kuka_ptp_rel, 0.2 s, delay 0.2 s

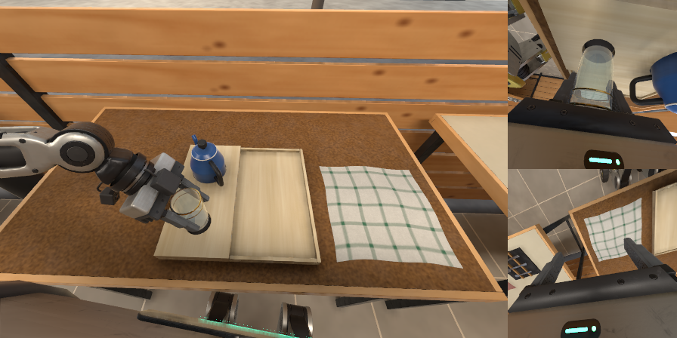R joints 19 126 -3 120 129 -88 22, 285 -369 302, 0 0 -100, 0 100 0, 110. L joints 86 80 -108 138 98 -45 -42, 275 151 87, 0 -61 -79, 100 0 0, 55. Torso joints 384. Base. Head 9 52. Camera 115 11 450, 62 9 -78, 15 -99 0

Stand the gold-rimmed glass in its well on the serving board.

L: PTP_REL {A1 -0.39, A2 -0.15, A3 -0.18, A4 -0.18, A5 -0.37, A6 0.35, A7 -0.08}
L: GRIP(49.9)
